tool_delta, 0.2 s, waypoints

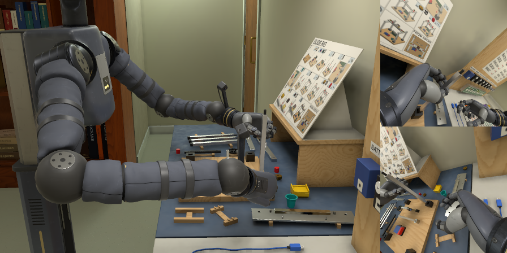R 143 420 842, -17 47 87, 97 24 6, 36, tips 15 22 124, 24 72 125, 6 73 125, -10 40 66, -21 39 60. L 199 346 1000, 8 19 -98, -100 6 -7, 6, tips 15 -38 122, 22 -60 124, 6 -59 123, -10 -43 56, -22 -42 51. Base. Camera 1362, -1 30 95, 100 2 0

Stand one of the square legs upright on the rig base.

R500500500500500500499t500500500i500500500m500499500r500501499l500500500 L496501499499501501494t503469484i498515493m499515492r500500500l500500500 B500500500
